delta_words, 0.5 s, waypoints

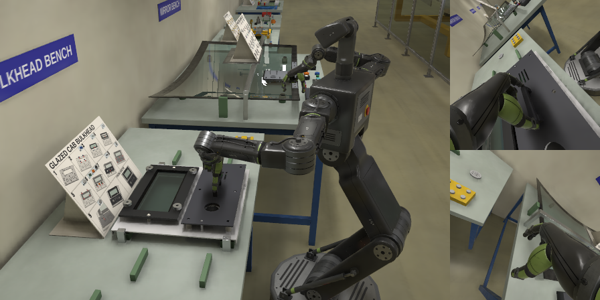R 343 648 2055, 0 100 0, -93 0 37, 81, tips 15 -1 125, 24 94 126, 7 95 125, -10 40 66, -21 39 59. L -38 735 1283, -2 100 2, -14 1 -99, 62, tips 15 5 125, 15 -99 126, 6 -45 63, -10 -43 56, -22 -42 51. Base. Camera 846, -1 43 90, 100 1 0

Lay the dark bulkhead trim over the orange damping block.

R up 1 tipaway 0 close 1t500499500m500500500r500500500l500500500 L down 5 close 19t501464500i501533502m500500500r500500500l500500500 B500500500
